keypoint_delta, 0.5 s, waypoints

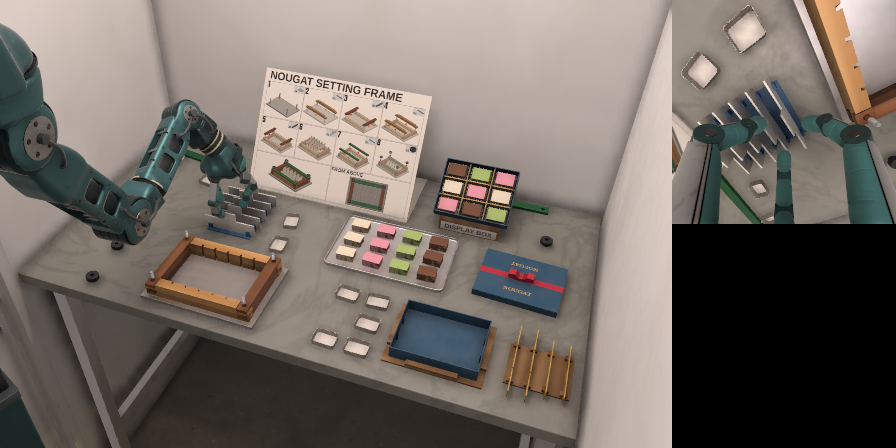R -250 934 1223, 0 100 -1, -99 0 -16, 48, tips 0 -32 152, 29 17 152, -28 16 152. Base. Camera 1012, 0 63 78, 100 0 0

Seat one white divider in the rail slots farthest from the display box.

R500504498478500497523500505t500512500i489493500m511494500 B500500500
